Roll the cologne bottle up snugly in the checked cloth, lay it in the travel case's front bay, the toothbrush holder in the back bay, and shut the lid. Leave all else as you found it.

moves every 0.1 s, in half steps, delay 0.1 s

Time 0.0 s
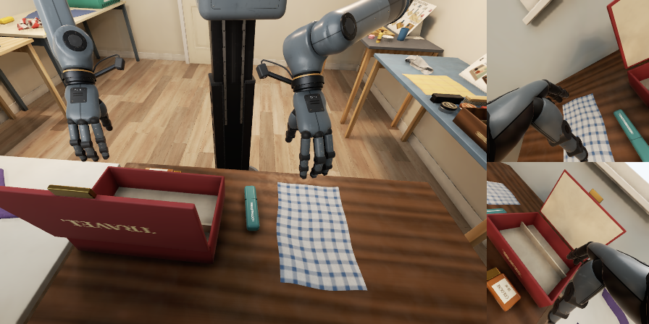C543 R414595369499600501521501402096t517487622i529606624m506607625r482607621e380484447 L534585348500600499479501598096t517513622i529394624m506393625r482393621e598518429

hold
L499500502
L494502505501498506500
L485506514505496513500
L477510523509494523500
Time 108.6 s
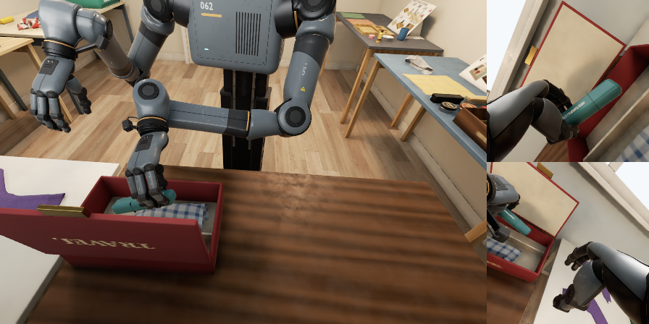C543 R398583376500600500476500403064t517506624i527587625m506587625r484587621e402593468 L457602329529589464517532593031t517478623i526430624m506430624r486432621e535585382

hold
L499512487
L501528474
R500500500 L500544464499498502500
L499552458
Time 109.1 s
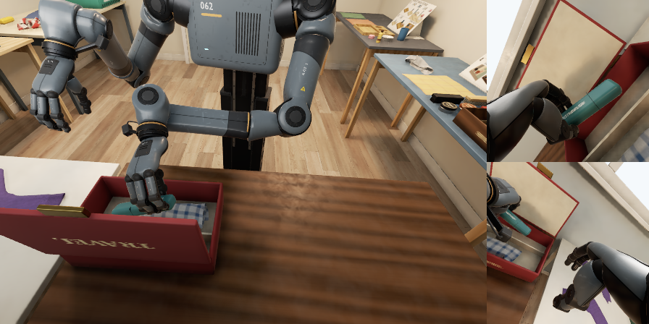C543 R398583376500600500476500403064t517506624i527587625m506587625r484587621e402593468 L457605327529589464517532593031t517478623i526430624m506430624r486432621e535585382

L500548468502498501500
L499542480
L498540492
L499538497
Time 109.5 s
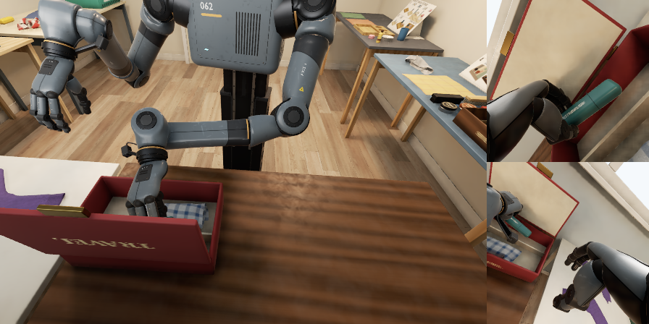C543 R398583376500600500476500403064t517506624i527587625m506587625r484587621e402593468 L457615320529589465515532594031t517478623i526430624m506430624r486432621e534585383

L501538498
L501538498e502504501
L502534501e502502501
L502528501
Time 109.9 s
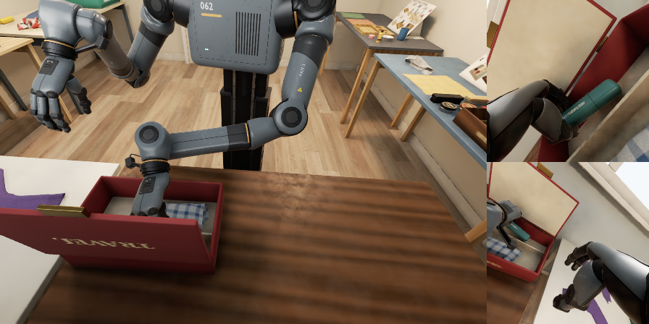C543 R398583376500600500476500403064t517506624i527587625m506587625r484587621e402593468 L457624319529589465515532594031t517478623i526430624m506430624r486432621e534586384

L500516500
L500506500
hold
hold
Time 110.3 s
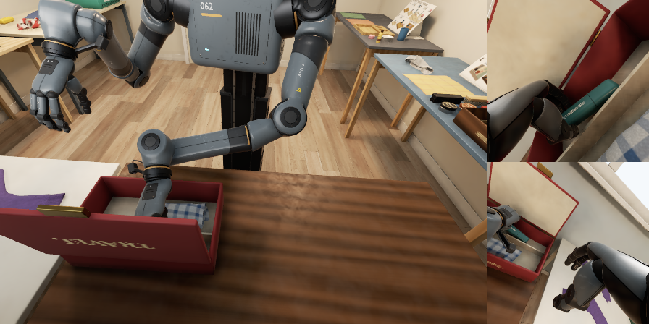C543 R398583376500600500476500403064t517506624i527587625m506587625r484587621e402593468 L457628319529589465515532594031t517478623i526430624m506430624r486432621e533587385

L501498503t502485497i499508498m500504499r500502499
Lt500495500i500503500m500502500r500501500
L501498503t500501500i500499500m500499500r500499500
L501498503t500501500i500499500m500499500r500498500
L501498506t500502500i500498500m500498500r500498500
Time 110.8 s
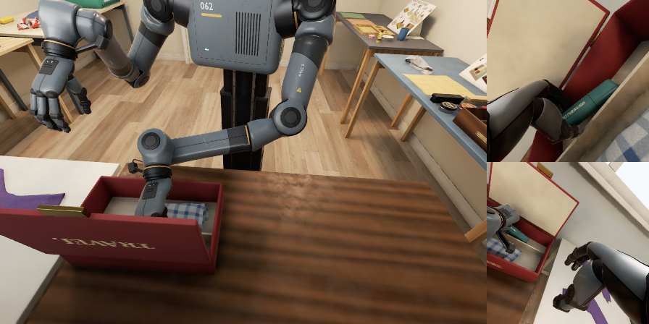C543 R398583376500600500476500403064t517506624i527587625m506587625r484587621e402593468 L457628319529589465515532594033t517478624i526429625m506429625r485431621e534587385

Lt500503500i500498500m500498500r500498500
Lt500504500i500498500m500498500r500498500
Lt500505500
Lt500506500
